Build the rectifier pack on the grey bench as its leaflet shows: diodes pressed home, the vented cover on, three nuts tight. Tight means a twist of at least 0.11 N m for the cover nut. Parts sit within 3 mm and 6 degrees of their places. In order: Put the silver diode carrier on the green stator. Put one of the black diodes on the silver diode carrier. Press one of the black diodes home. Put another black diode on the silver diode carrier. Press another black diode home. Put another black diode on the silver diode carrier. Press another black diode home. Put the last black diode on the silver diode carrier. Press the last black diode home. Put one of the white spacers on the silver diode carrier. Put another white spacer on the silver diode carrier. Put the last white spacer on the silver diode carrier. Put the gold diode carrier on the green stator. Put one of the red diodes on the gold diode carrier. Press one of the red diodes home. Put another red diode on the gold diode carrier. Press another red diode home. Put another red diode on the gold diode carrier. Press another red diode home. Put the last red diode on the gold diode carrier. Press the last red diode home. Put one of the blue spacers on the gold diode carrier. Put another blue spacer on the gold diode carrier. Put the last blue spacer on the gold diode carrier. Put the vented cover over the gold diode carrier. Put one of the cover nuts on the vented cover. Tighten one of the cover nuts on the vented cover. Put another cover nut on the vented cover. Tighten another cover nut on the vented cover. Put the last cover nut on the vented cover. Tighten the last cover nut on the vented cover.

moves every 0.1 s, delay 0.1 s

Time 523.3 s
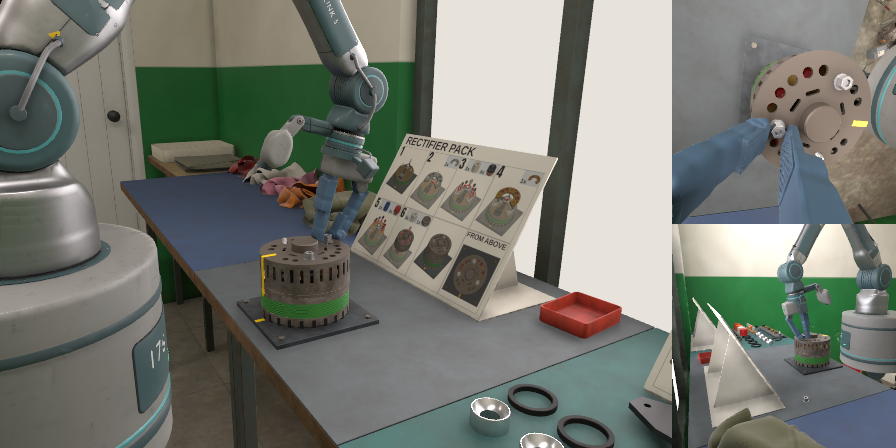C516 R494568469476597490411474461016e462431439

R499499498500494500500
hold
hold
hold
R500499499500500499500
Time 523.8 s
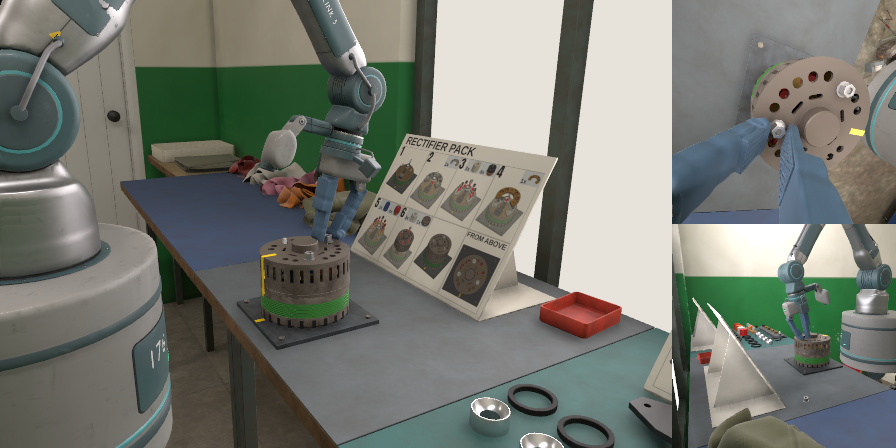C516 R494568469477596488415474455016e462432440

R500499499500500499493
R500499499
hold
hold
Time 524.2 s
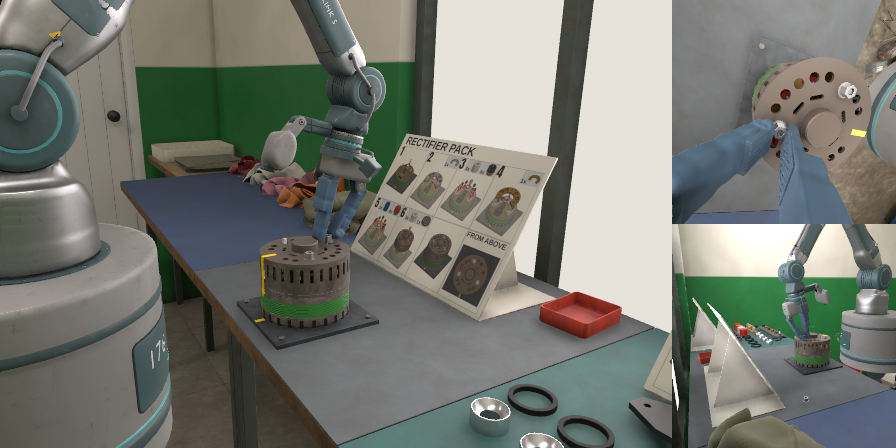C516 R494569469477597488415474455012e461432440

R499499498500500499497
R499499498500500499497
R499498498500500500497
hold
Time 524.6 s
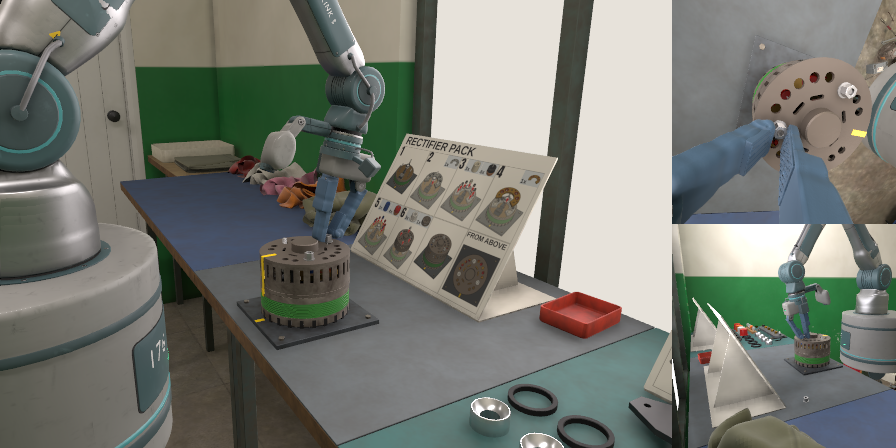C516 R494569469478597488415475455011e461431440

hold
R499499499500504500500
R499499499500509500500
R499499500500514500500
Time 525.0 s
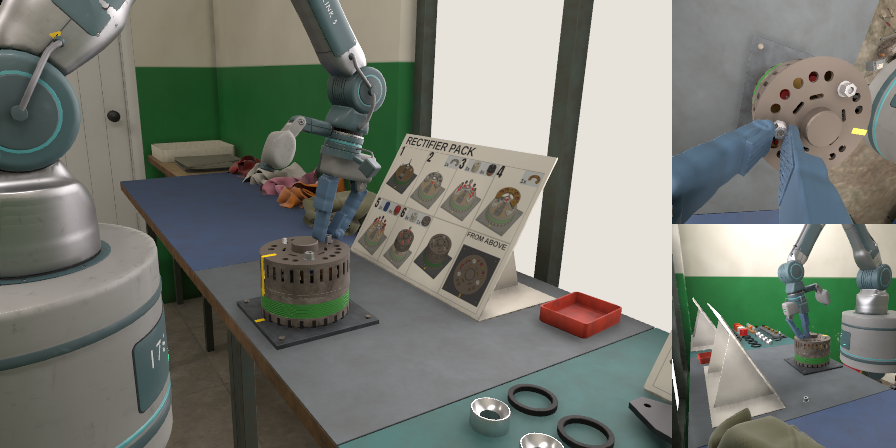C516 R494569469477597489413474458011e462432440

R500498500500517500500
R500498500500519500500
R500498500500519500500
R500498500500519499500
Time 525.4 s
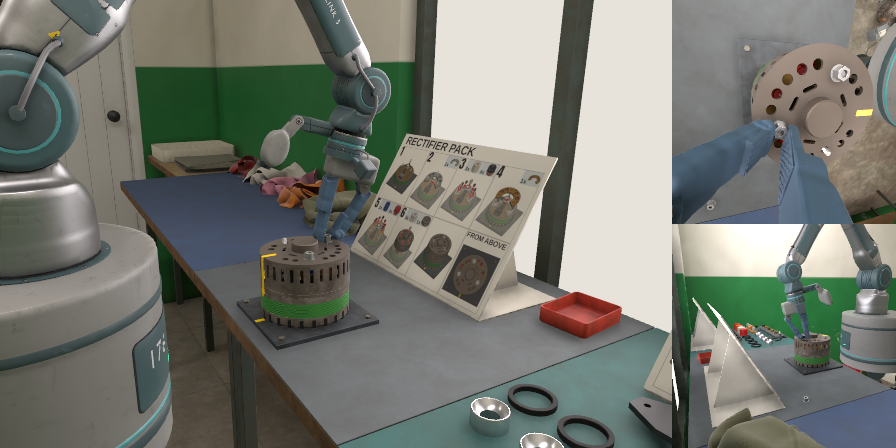C516 R494569470475597495405474481011e463431438

R500498500500519499500
R500498500500518500500
R500498500500518500500
R500498500500519500500
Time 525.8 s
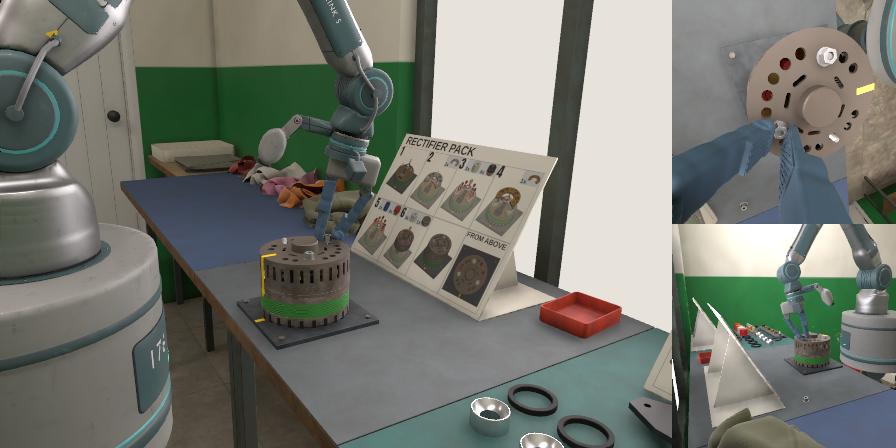C516 R495569470474597502404474507011e463431436

R500498500500519500500
R500498500500519500500
R500498500500519500500
R500498500500519500500
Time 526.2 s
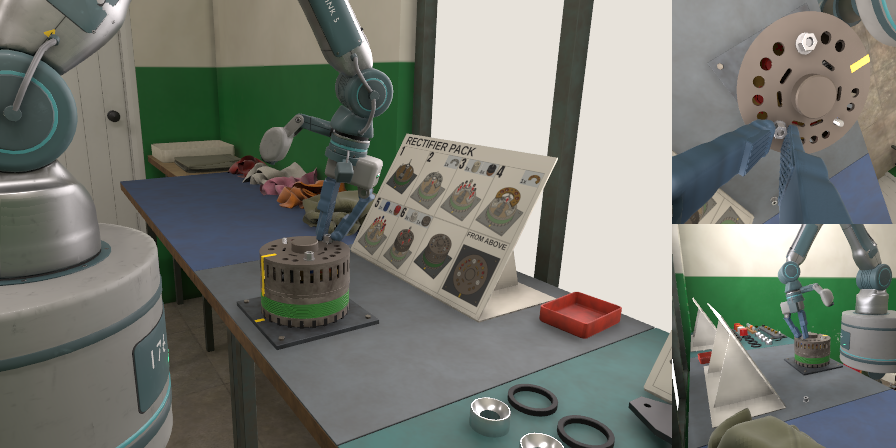C516 R496569471476597509409475534011e463430434

R500498500500519500500
R500498500500518500500
R499498500500518500500
R499498499500519500500
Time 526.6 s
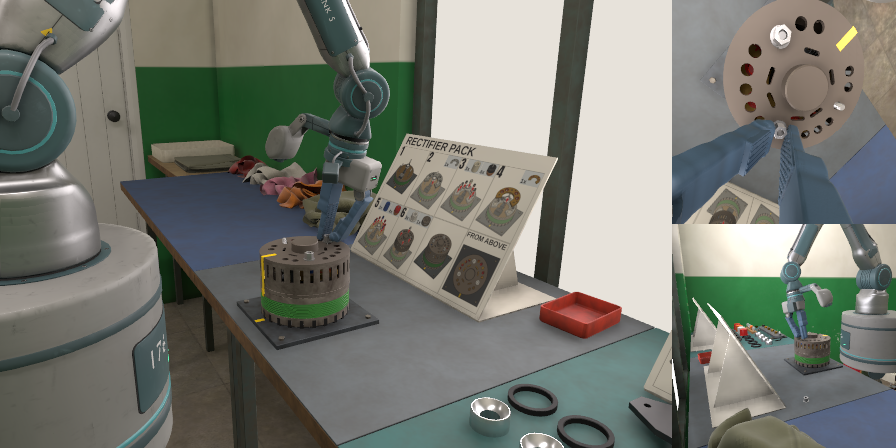C516 R497569471480597515422474557011e462429432

R499498499500519500500
R499498499500519500500
R500498499500519500500
R500498499500519500500
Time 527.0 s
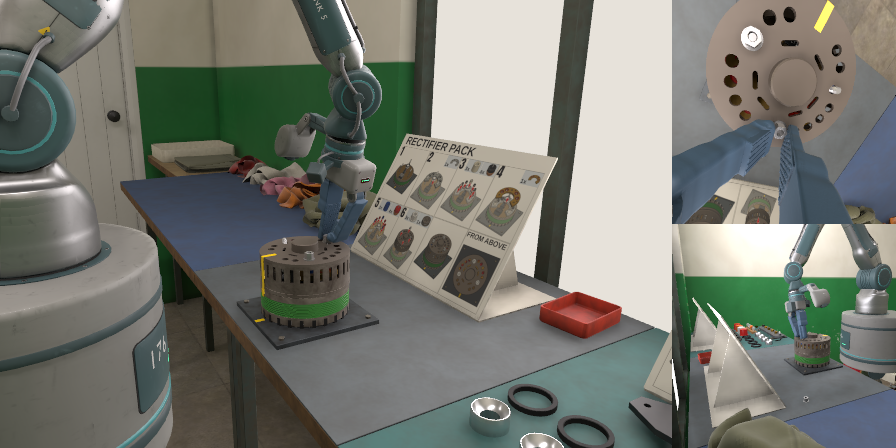C516 R497569471485597521441474577011e461427431

R500498499500518500500
R499498499500518500500
R499498499500519501500
R499498500500519501500
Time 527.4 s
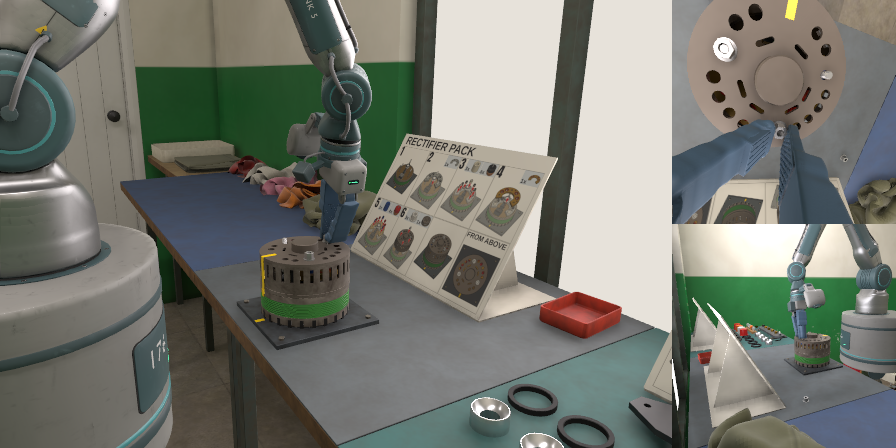C516 R498569471491597524464474590011e460426429

R500498500500519500500
R500498500500519500500
R500498500500518500500
R500498500500515500500
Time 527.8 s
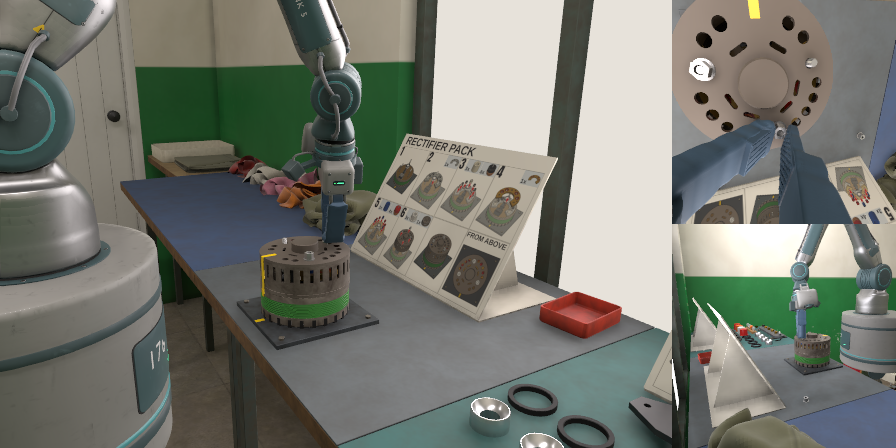C516 R499568470498597525491474596011e458425429

R499499500500511500500
R499499500501506500500
hold
R499499501500500500500
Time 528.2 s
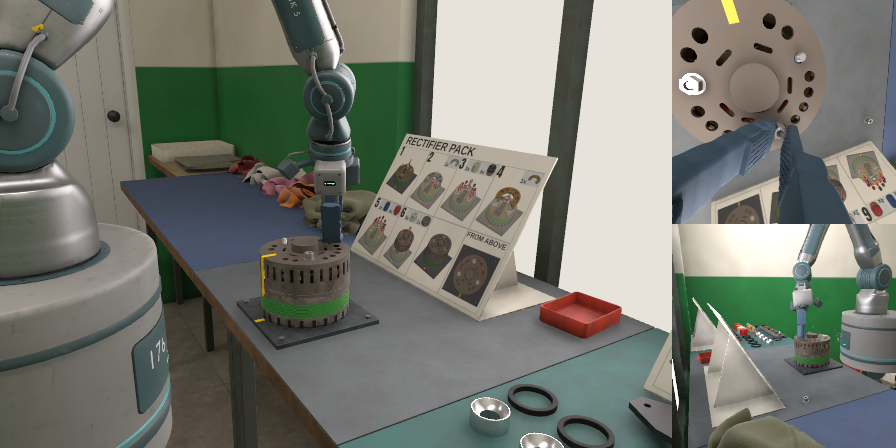C516 R499568470501597526504474596011e457424428

hold
hold
R499499500
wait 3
R499499499
hold
hold
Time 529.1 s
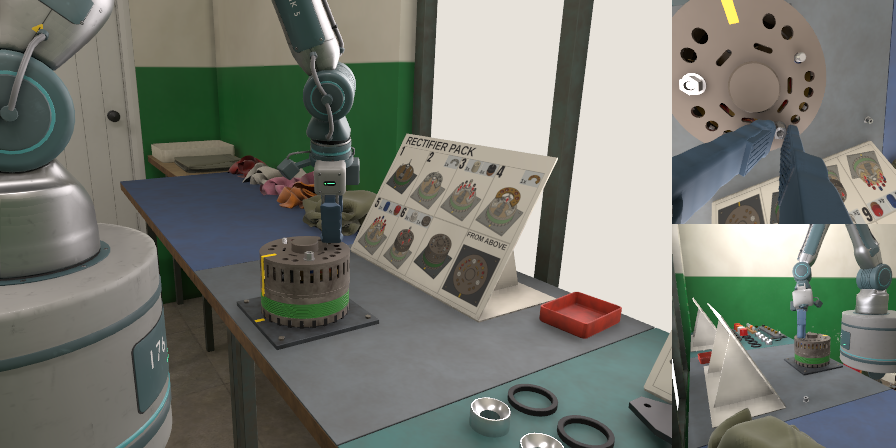C516 R499568470501597526504474597011e457424428

hold
R499499500500500500505
hold
R499499501
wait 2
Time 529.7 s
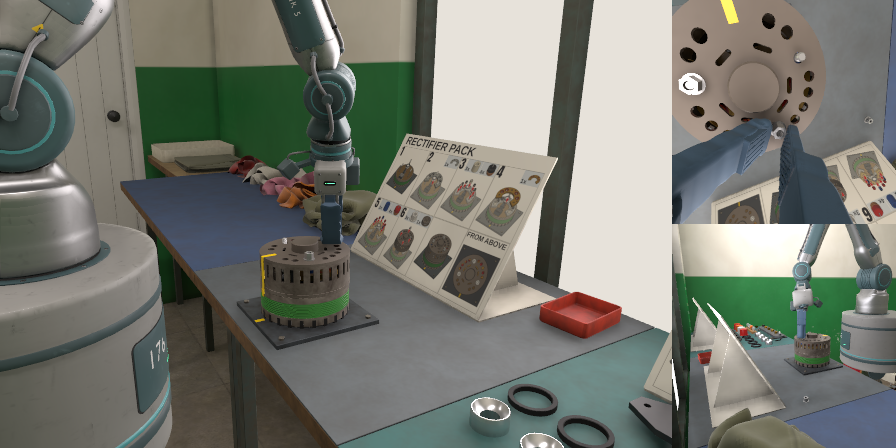C516 R499568470501597526504474597016e457424429

R499498499
hold
R499498499500496500500
R498499499500491500500
R498499500500486500500
